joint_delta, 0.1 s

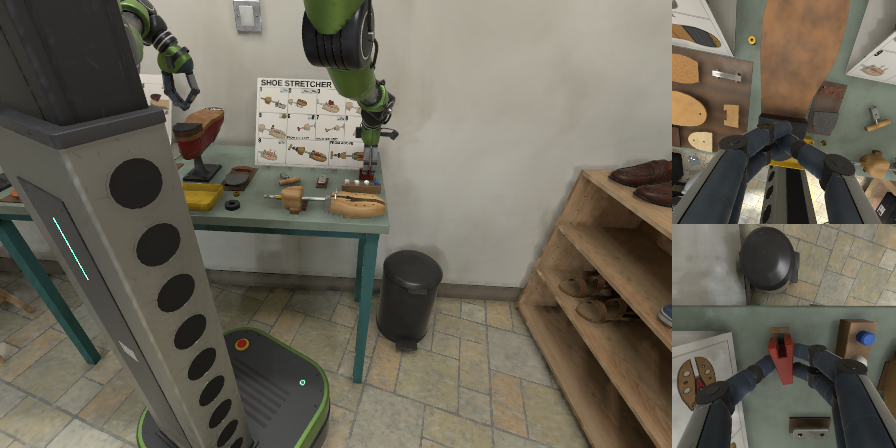R joints -10 19 49 28 -33 138, 590 -104 840, 0 0 -100, -84 -54 0, 15, tips 0 -17 145, 12 16 147, -12 14 147. L joints 47 -15 119 42 -110 88, 310 367 1027, 0 0 -100, 54 -84 0, 0, tips 0 0 142, 12 0 145, -12 -2 145. Torso joints 833. Base. Camera -292 -503 1265, 72 42 -56, 52 -86 2

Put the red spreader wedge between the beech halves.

R499497510495495507486t500512495i500488496m500490496 L500500500500500500501t500481487i500517490m500516491 B500500500
